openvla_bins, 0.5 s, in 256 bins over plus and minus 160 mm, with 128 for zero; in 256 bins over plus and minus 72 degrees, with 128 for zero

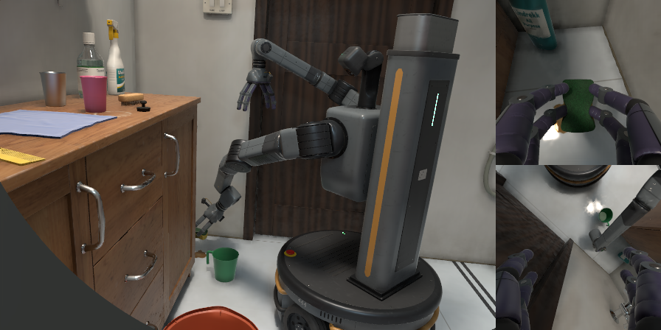R 43 -277 1784, -5 96 28, -79 13 -60, 151, tips 22 -87 176, 22 87 176, -22 87 176, -22 -87 176. L -255 327 1943, -66 65 37, 27 -25 93, 33, tips 22 27 176, 22 -26 176, -22 -27 176, -22 27 176. Camera 993, 5 -96 -28

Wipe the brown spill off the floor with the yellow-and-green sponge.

126 165 139 128 128 128 255 128 128 128 128 128 128 128 128 128 128 128 128 126 165 138 128 128 128 57 128 128 128 128 128 128 128 128 128 128 128 128
